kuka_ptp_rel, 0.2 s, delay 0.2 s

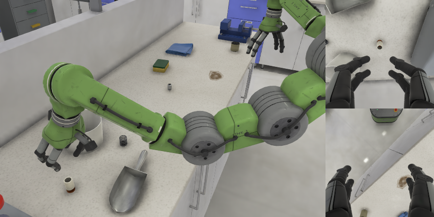R joints -9 50 39 25 118 151 36, 666 -104 175, 0 0 -100, 0 100 0, 126, tips 18 -74 147, 18 74 147, -18 74 147, -18 -74 147. L joints 74 42 16 67 141 137 8, 304 777 138, 28 22 -94, -61 79 0, 44, tips 18 30 147, 18 -30 147, -18 -30 146, -18 30 146. Torso joints 727. Camera -265 704 630, 78 -28 -56, -33 -94 1

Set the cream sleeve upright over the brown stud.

R: PTP_REL {A1 0.02, A2 -0.07, A3 0.09, A4 0.00, A5 -0.02, A6 0.03, A7 -0.04}
L: PTP_REL {A1 0.01, A2 -0.05, A3 0.04, A4 0.06, A5 -0.05, A6 0.08, A7 -0.05}
L: GRIP(44.0)
